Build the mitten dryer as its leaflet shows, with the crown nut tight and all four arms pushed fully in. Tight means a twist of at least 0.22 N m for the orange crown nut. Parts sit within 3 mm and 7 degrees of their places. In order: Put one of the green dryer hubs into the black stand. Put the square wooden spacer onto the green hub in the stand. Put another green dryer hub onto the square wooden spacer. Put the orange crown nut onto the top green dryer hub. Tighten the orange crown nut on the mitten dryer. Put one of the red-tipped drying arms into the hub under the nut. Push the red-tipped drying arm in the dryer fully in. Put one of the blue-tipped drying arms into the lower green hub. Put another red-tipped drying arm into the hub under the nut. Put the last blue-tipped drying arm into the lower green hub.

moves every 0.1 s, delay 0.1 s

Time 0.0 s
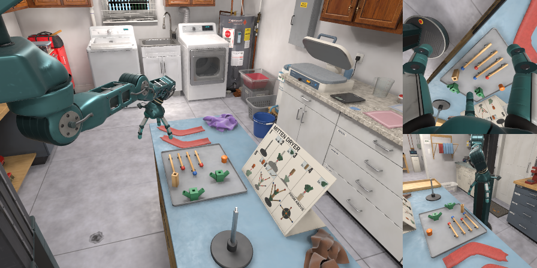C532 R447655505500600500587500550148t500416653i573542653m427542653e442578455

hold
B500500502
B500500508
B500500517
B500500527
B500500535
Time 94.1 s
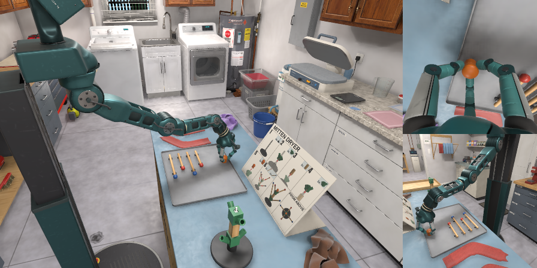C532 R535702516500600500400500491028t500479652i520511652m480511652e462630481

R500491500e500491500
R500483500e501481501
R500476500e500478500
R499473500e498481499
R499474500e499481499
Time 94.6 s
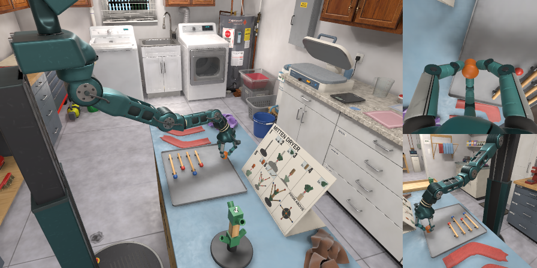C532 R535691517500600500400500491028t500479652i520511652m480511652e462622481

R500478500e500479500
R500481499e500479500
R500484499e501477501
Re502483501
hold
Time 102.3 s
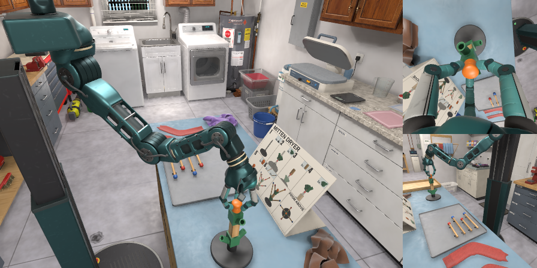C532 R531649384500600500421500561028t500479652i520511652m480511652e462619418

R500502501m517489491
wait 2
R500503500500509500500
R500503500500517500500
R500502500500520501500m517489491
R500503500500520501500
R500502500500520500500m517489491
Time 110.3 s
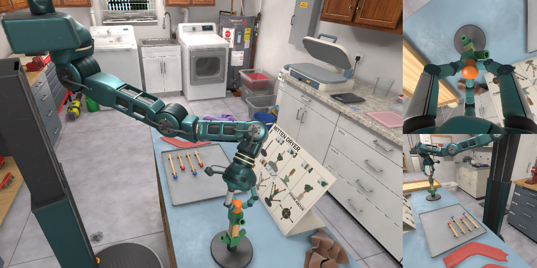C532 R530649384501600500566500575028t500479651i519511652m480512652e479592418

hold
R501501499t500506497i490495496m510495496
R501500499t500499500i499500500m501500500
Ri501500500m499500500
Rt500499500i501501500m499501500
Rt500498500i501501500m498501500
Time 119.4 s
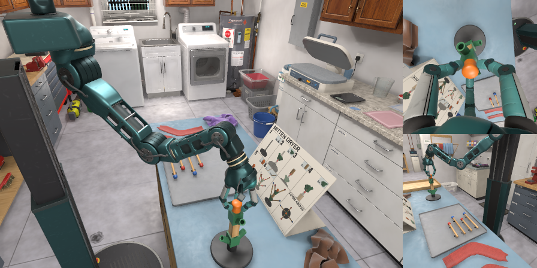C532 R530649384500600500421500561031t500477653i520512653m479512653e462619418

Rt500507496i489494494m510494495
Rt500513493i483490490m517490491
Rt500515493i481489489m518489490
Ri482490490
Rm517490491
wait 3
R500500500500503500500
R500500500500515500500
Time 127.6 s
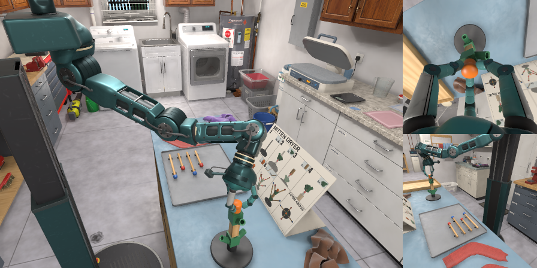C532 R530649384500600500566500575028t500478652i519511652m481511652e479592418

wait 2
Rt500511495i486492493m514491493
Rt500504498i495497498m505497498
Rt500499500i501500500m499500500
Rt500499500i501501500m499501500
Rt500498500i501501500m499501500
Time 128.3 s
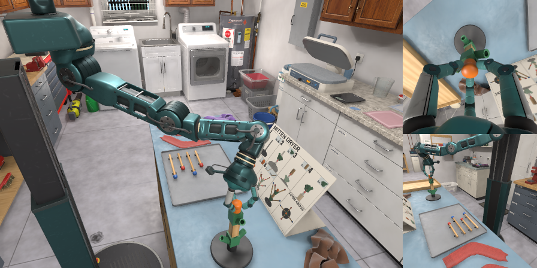C532 R530649384500600500567500574033t500476652i522513652m479512653e480590418

Rt500498500i502501500m498501500
R500500501t500495500i504502500m496502500
Ri504502500m496502500
R500500501
hold
hold
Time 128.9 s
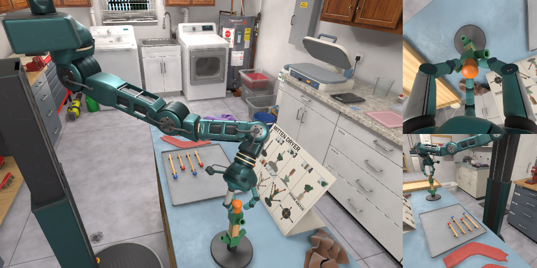C532 R530649384500600500567500574042t500471652i526515653m475515653e479591418

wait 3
R500500500501482499500
R500500500501465499500
R499501501500455500500
R499499500499450500500
R499500500499446500500
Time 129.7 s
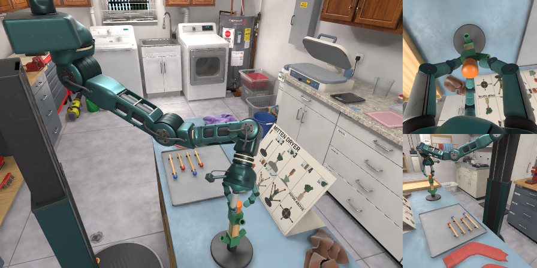C532 R530649384500600501512499599042t500471652i526515653m475515653e472608421

R499500499500445500500
R500500499500445500500
R500500499500445499500
R500500500500455499500
R500500500500477499500
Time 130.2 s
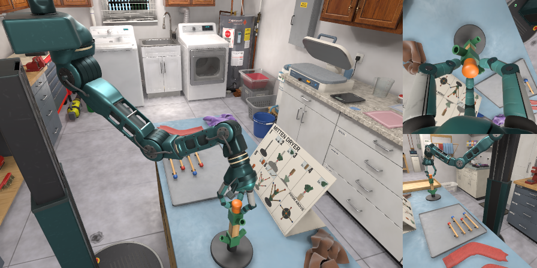C532 R530649384500600500429500570042t500471652i526515653m475515653e462619419

hold
hold
hold
Rt500505500i496497500m505497500
hold
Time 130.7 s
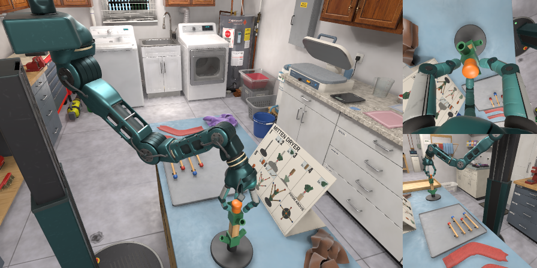C532 R531649384500600500421500561041t500472652i525515653m475514653e461620418

Rt500505500
Rt500505500i495497500m505497500
Rt500505500m501499500
Rt500501500i499500500m502499499
Rt500505498i493496497m508495496
Rt500510495i486492493m516491492
Rt500513494i483490491m518490491
Ri483490491
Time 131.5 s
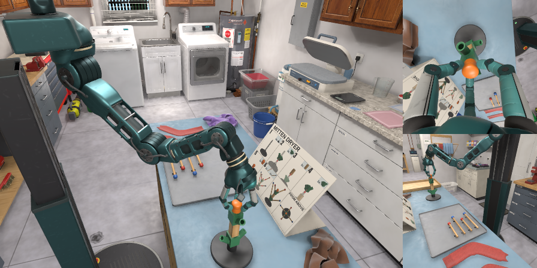C532 R531649384500600500421500562028t500479652i520512652m481511652e461620418

Rm518490491
Rt500513494i483490491
hold
Ri482490491m519489490
Ri482490490
Rt500514494i481489490
R499500500
R499500500500506500500
R499500500500521501500
R499500500500533501500
R499500500500536500500
R499500500500537500500
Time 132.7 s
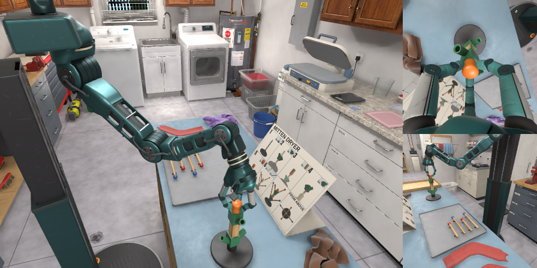C532 R530649384500600501452500588028t500479652i520511652m481511652e464617420

R499500500500537501500
R499500500499537501500
R499500501499536501500
R500500500500537500500
R500500500500537500500
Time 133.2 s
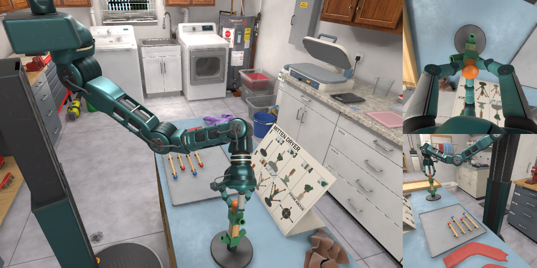C532 R530649384500600500519500598028t500479652i520511652m481511652e472607421

R500500501500536500500
R501500501500536500500
R500499500500530500500
R500499500500515500500
hold
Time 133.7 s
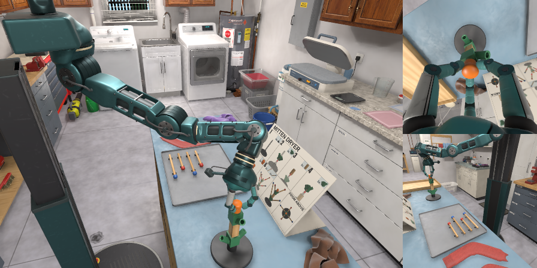C532 R530649384500600500566500575028t500479652i520511652m481511652e479592418

hold
Rt500511495i485492493m516491492
Rt500504499i494497498m506496498
Rt500499500i501500500m499500500
Rt500499500
Rt500498500i501501500m498501500
Rt500498500i502501500
Rt500495500i504502500m496502500
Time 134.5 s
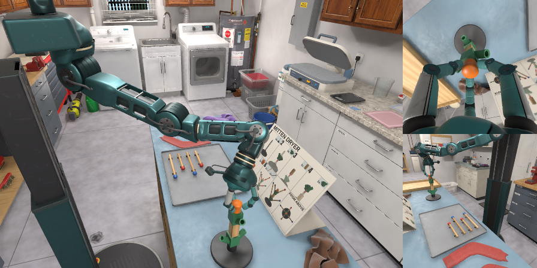C532 R530649384500600500566500575034t500475652i522513653m478513653e479592418

hold
R499500501
hold
hold
hold
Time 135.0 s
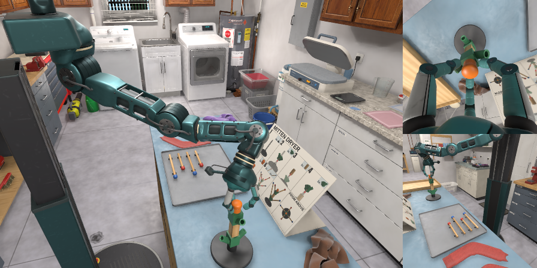C532 R530649384500600500566500575041t500471652i525515653m475514653e479592418

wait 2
R501500500500483500500
R501500500500465500500
R499501501500456500500
R499500501500450500500
R499501500500446500500
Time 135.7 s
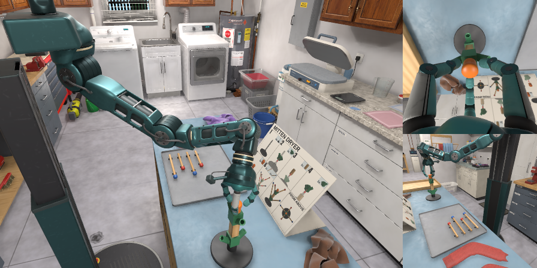C532 R530649385500600501501499600041t500471652i525515653m475514653e472608421

R499501499500445500500
R499500499500445500500
R500500499500445500500
R500500499500456499500
R500500500500477499500
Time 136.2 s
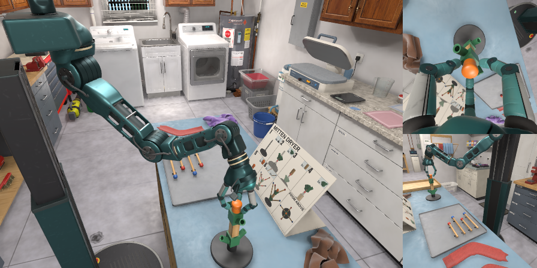C532 R531649384500600500425500566041t500471652i525515653m475514653e462619419

R499500500
hold
hold
Rt500505500i495497500m505497500
R500500500
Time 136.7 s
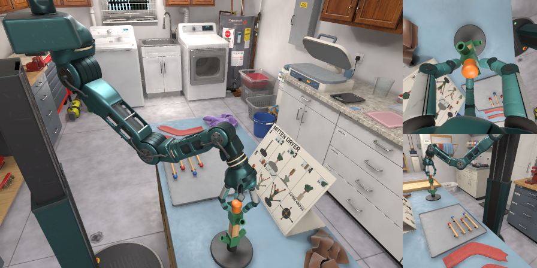C532 R530649384500600500421500561037t500473653i524514653m477513653e461620418

Rt500505500m505497500
Rt500505500i495497500m505497500
Rt500505500i495497500m501499499
Rt500503499i496498498m505497498
Rt500508496i489493494m512493494
Rt500511495i486492492m516491492
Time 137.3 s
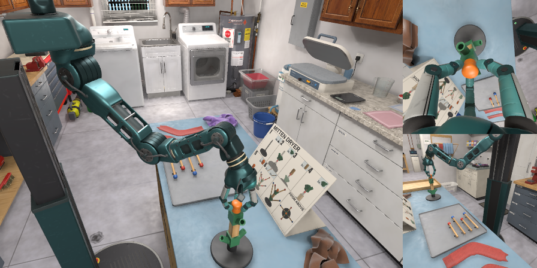C532 R530649384500600500421500561029t500477652i520511653m480512653e461619418

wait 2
Rm514492493
R500500500500503500500
R500500500500515500500
R500500501500529500500
R500501501500535500500
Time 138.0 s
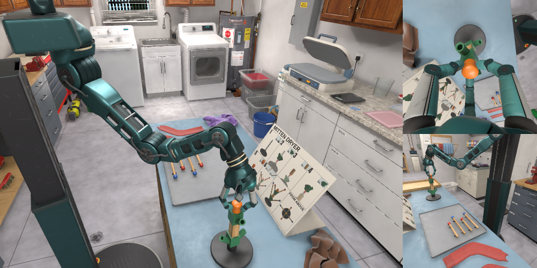C532 R530649384500600501436500577029t500478652i520511652m480511652e463618420

R500501500500536500500t500511495i486492493m515491493
R500500501500537501500t500512495i484491492m517490492
R500500501500537501500t500514493i482490490m519489490
R500500501500537501500i481489490
R500500501500537500500
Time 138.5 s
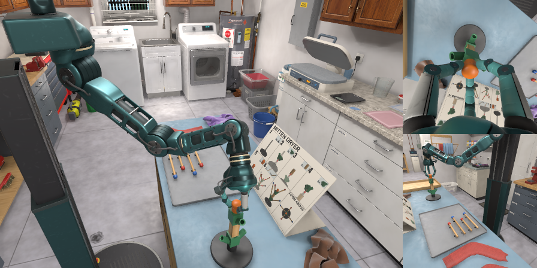C532 R530650384500600501492499600028t500478652i519511652m481511652e470611421

R500500501499537500500
R500500501500536500500t500513494i483491491m518490491
R501500500500536500500t500511495i485492492m516491492
R501500500500534501500t500511496i486492493m515492493
R500500500500522500500
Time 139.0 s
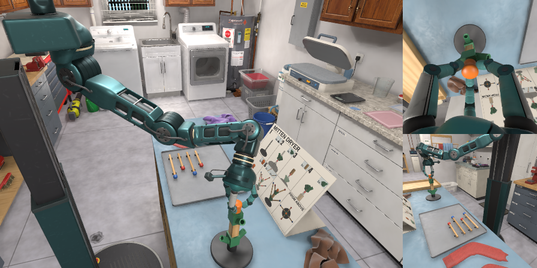C532 R530650384500600500556500583028t500478652i520511652m481511652e478594419

Rt500512495i484491492m516491492
Rt500510496i487493494m514492494
Rt500512495i485492493m515491493
Rt500508497i490494496m510494496
R500500500t500503499i497498499m504498499
Rt500499500i501500500m499500500
R500500500t500499500
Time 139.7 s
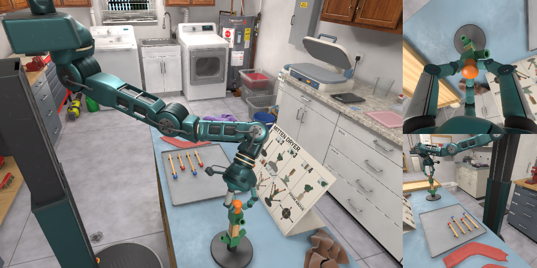C532 R530649384501600500567500575033t500475652i522512653m479512653e479592418

Rt500498500i501501500m499501500
Rt500498500i502501500m498501500
Rt500495500i504502500m496502500
Rt500496500
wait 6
R500500501500483500500
